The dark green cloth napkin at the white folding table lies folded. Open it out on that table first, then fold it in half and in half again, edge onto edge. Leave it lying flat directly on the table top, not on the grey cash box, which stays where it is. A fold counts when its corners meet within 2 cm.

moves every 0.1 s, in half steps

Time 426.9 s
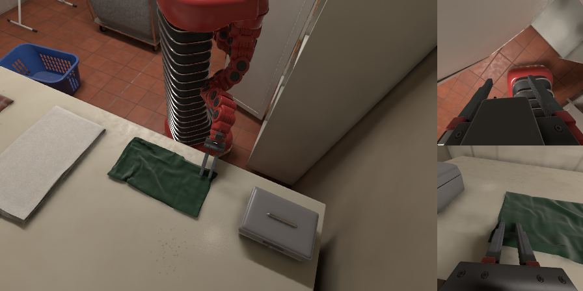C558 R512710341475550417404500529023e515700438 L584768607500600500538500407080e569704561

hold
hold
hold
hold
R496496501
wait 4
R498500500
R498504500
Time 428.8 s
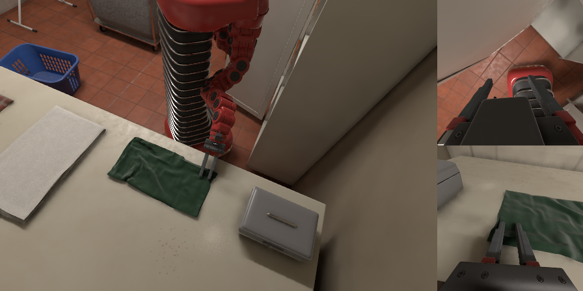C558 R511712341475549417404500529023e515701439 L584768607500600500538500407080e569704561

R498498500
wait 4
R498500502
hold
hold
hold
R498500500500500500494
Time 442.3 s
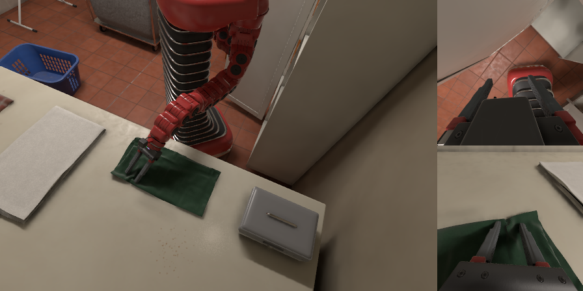C558 R442712338448561441424500565042e504684418 L584768607500600500538500407080e569704561

hold
hold
hold
R498500502
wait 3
R495500505500500500518
R491500508
R488500509
R488500509
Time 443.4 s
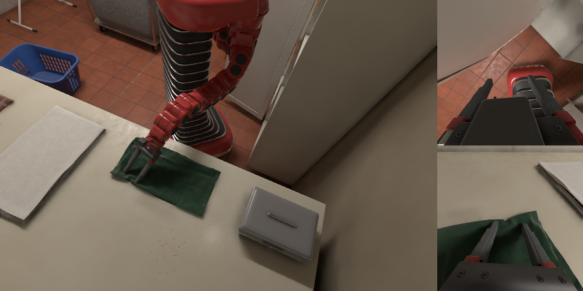C558 R441712338448561440424500565053e503685419 L584768607500600500538500407080e569704561

R491500506
R493500506
hold
hold
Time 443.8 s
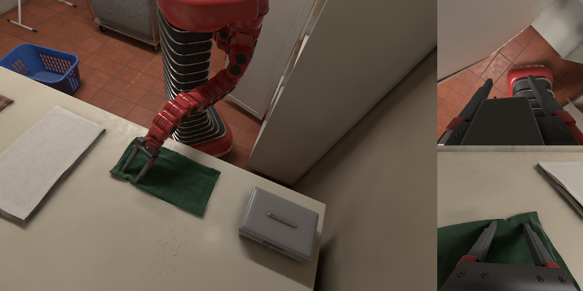C558 R440712339448561440424500565060e502685419 L584768607500600500538500407080e569704561

hold
R511474512
R525450521500500498500
R550432534498496500500
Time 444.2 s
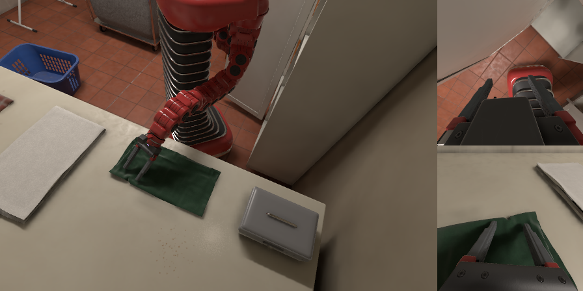C558 R442709341448561440424500565060e502685420 L584768607500600500538500407080e569704561

R573432546496492501500
R593442554495488503500
R602454556495486503500e487514582
R601460552496486503500e486502579
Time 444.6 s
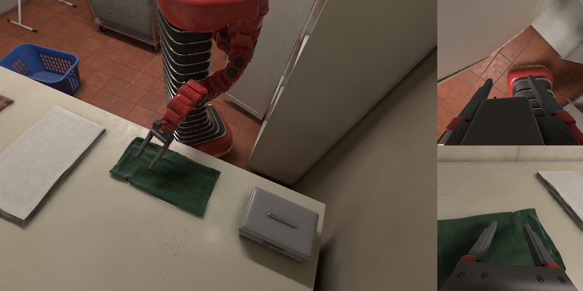C558 R455700349450558436421501562060e501688430 L584768607500600500538500407080e569704561

R591470546498486502500e486488568
R568480531e491486547
hold
R518496507502496498500
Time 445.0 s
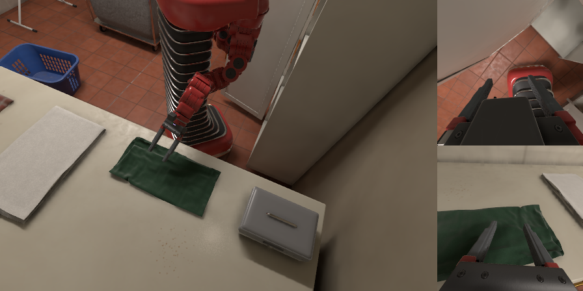C558 R465697353452557433419500558060e500687439 L585768607500600500538500407080e569704561

hold
hold
hold
hold
hold
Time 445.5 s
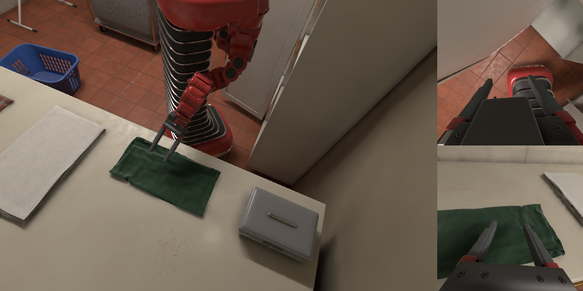C558 R466697353453558433418500557060e499686439 L584768607500600500538500407080e569703561

R475506516500514500460 Le504512499
R451516531502526502460
R429526543504540501460
R421528551504546501500e515518485 Le502504502
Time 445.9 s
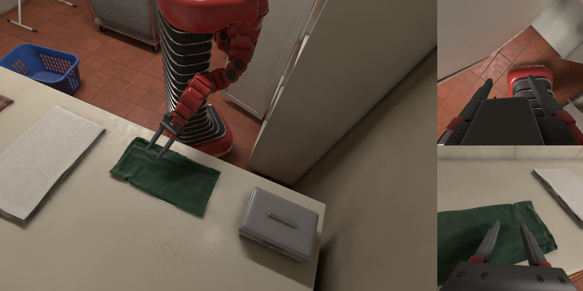C558 R459699357445558440426499567039e500687439 L584768607500600500538500407080e569705561

R423534551504548501460e522520479
R429538550504548501469
R445548540504536501500
R461552529
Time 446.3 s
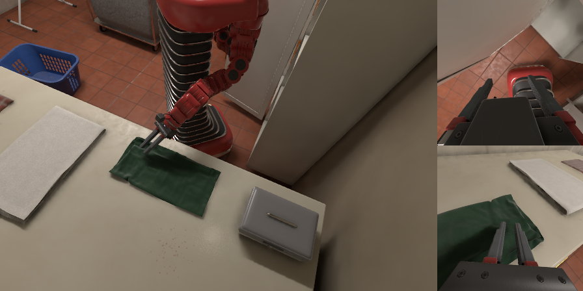C558 R449705364433559455442498582016e503690436 L584768607500600500538500407080e569705561

R477544519
hold
hold
hold
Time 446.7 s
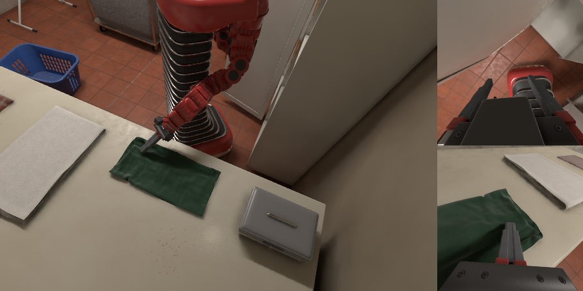C558 R447710366432559457445497583000e503693437 L584768607500600500538500407080e569705561

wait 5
R498502500
R498506500
R498508500
R498508502
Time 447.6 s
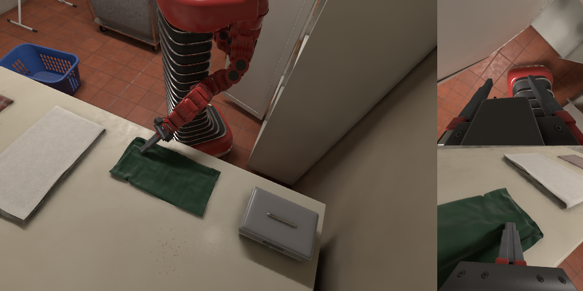C558 R447711365432559457445497583000e503693437 L584768607500600500538500407080e569705561

R498508502
R498508502
R498508500
R500508500
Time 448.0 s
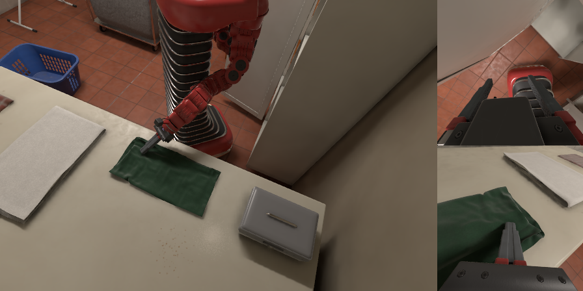C558 R447712365432559457445497583000e503694438 L584768607500600500538500407080e569705561

R500510500
R498498500
hold
hold
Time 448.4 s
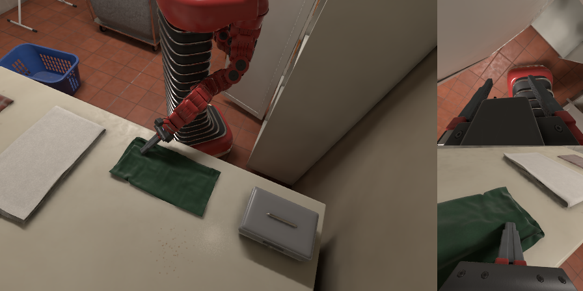C558 R447712365431559457445497583000e503694438 L584768607500600500538500407080e569705561

hold
hold
hold
R500500502
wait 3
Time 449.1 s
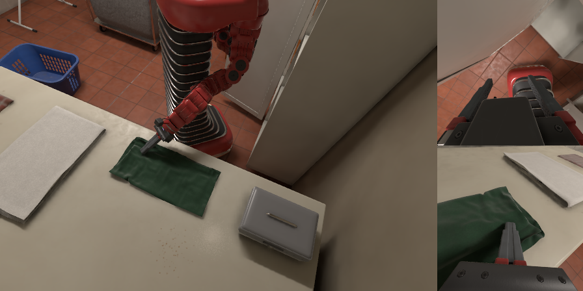C558 R447712365432559457445497583000e503694438 L584768607500600500538500407080e569705561

R498500500
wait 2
R492500510500500500540
R486500519500500500540
R481500526500500500540
R481500526500500500540
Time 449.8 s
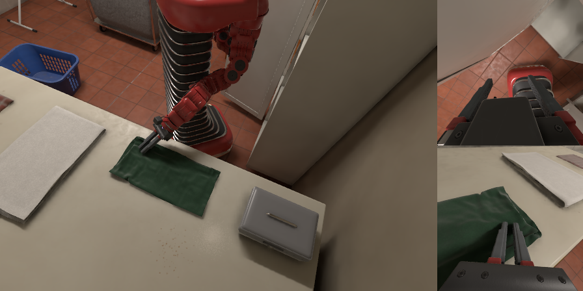C558 R446712367431559457445497583012e501694440 L584768607500600500538500407080e569705561

R483500524500500500540
R484500522500500500540
R486500519
R487500517
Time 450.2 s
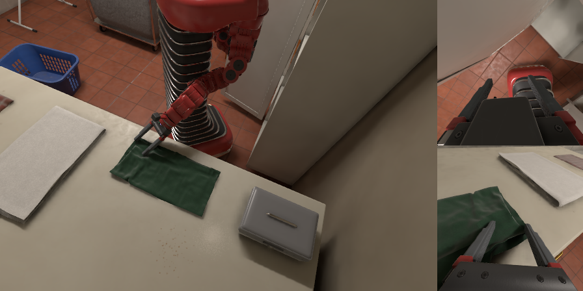C558 R443712371431558457445497584066e499695443 L584768607500600500538500407080e569705561

hold
R493500508
hold
hold
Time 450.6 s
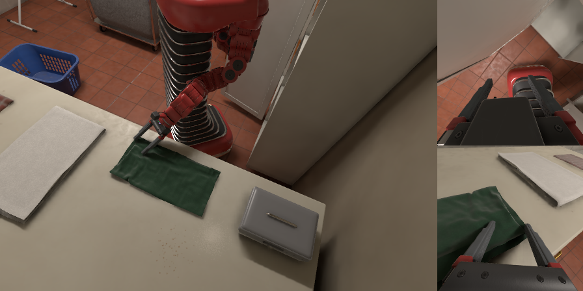C558 R443712372431558457445497583067e498695445 L584768607500600500538500407080e569705561

hold
hold
R504478497500502498500
R510458490497502496500
R526444476495494497500
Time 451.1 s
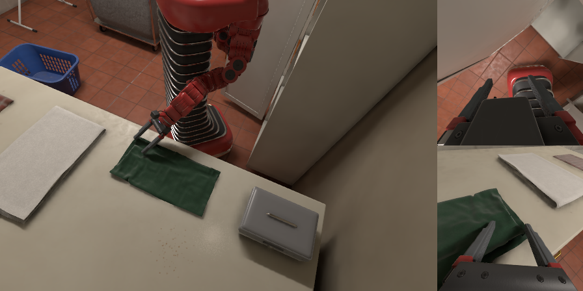C558 R444709371432559456445498584067e498693444 L584768607500600500538500407080e569705561

R542448465498484498500
R558454453498472498500
R568460443498464500500
R575464437498460500500
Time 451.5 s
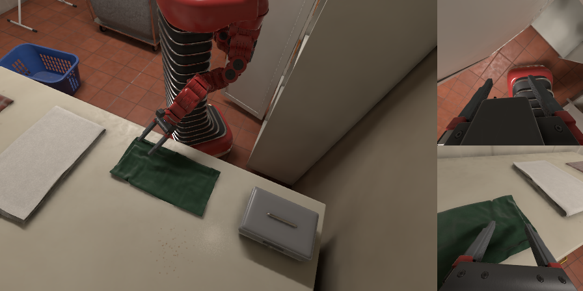C558 R451702365437559449436499577067e498689441 L584768607500600500538500407080e569705561

R581468436498458500500
R577472439498460500500
R569474449498464500500
R548482463
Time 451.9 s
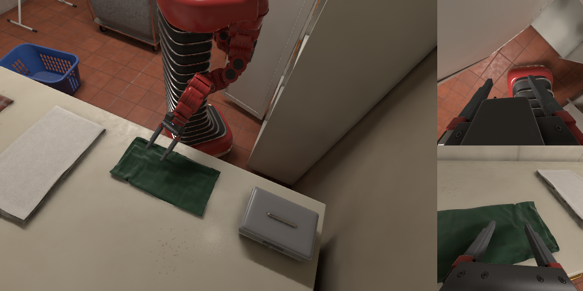C558 R463698355450558435421500561067e499687439 L584768607500600500538500407080e569705561

R526488480500486500500
hold
hold
R500496500
hold
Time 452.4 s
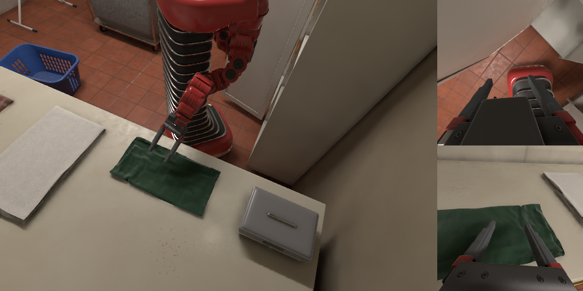C558 R466697353453558434418499558067e500687438 L584768607500600500538500407080e569705561

R504498499498498500465
R525500493496494501500
R554500483494488501500
R586502472491480504500
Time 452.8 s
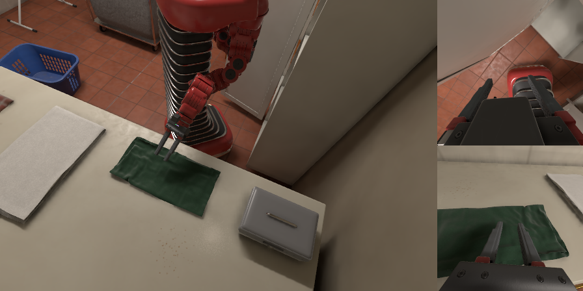C558 R470697352455556431416500555032e500688438 L584768607500600500538500407080e569705561

R611502463489474504500
R626508459489470504500
R634510456487468505500
R638512455485468505500
